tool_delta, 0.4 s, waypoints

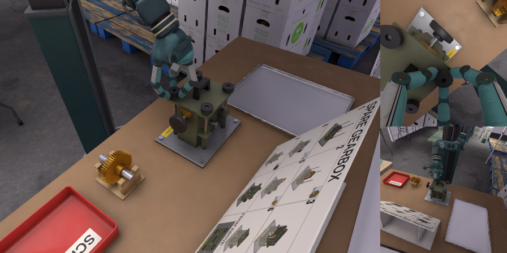R -37 405 538, 0 100 0, -92 0 40, 24, tips 0 -20 152, 18 10 151, -17 10 151. Base. Camera 571, 1 70 71, 100 -1 0

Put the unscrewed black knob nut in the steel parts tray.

R499500496500500434485t500528483i466480475m534480474 B500500500
